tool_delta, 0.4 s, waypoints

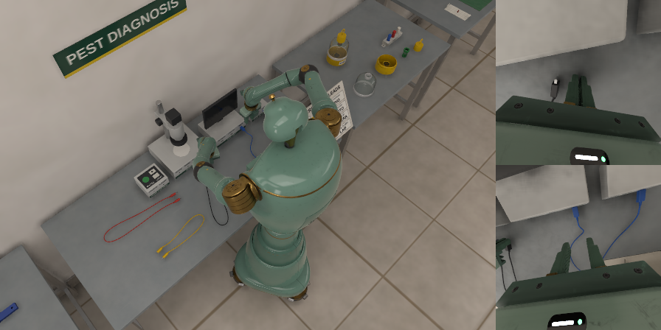R 11 1683 1310, -7 99 8, 73 0 69, 31. L -202 1834 1127, -3 100 9, 94 0 33, 4. Base. Camera 1854, 0 85 52, 100 0 0

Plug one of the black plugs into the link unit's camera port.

R498498501504501500504 L501500494500500500496 B500500500
